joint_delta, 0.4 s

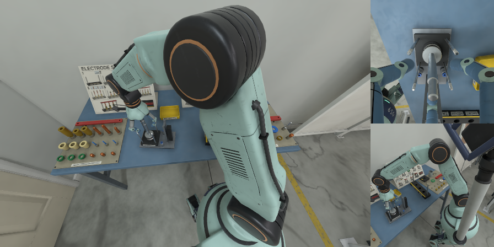R joints -27 22 96 -5 55 86, 444 222 1019, 1 -1 -100, 56 -83 2, 62, tips 0 -39 146, 34 20 147, -34 19 146. Torso joints 280. Base. Head -24 54. Camera 39 180 1520, 53 -24 -81, -41 -91 0

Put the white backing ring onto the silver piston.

R500465459513576488499t500500500i500500500m499500500 B500500500
